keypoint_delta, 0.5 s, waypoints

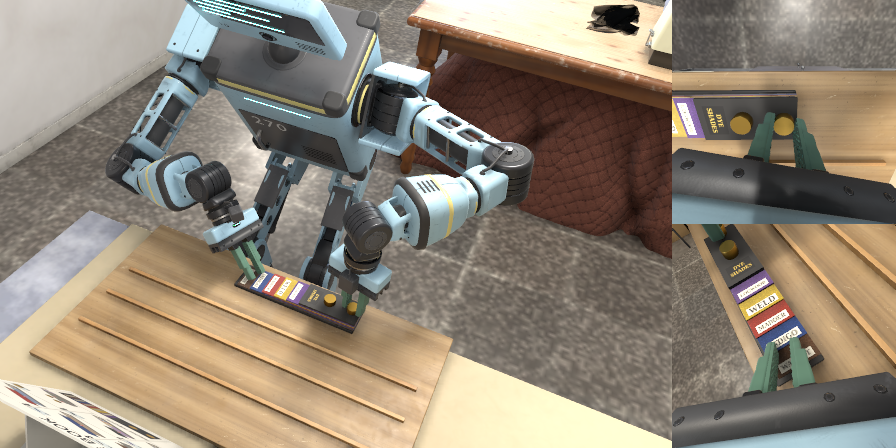R -92 933 876, 49 74 -46, -69 0 -72, 16. L 113 912 780, -1 100 0, 79 0 -61, 23. Camera 1723, 6 67 74, 100 -8 0

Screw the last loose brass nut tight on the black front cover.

R501504499501502505494502499 L500500500477500510523500490
